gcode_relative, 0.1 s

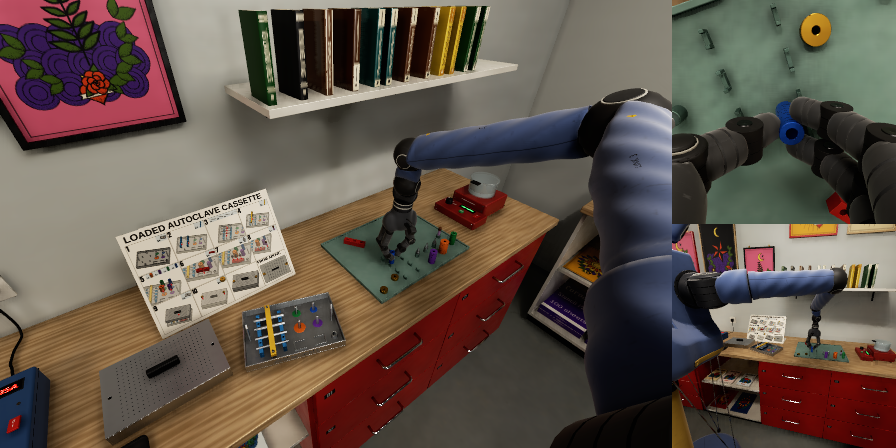R 776 -556 58, 0 4 -100, 17 98 4, 4, tips 0 -14 176, 15 13 178, -15 13 178. Base. Camera 137 -46 755, 73 -34 -59, -42 -91 0

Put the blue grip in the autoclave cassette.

G91 G1 X-1.1 Y4.4 Z9.0 A0.0 B0.0 C0.0 S0.0
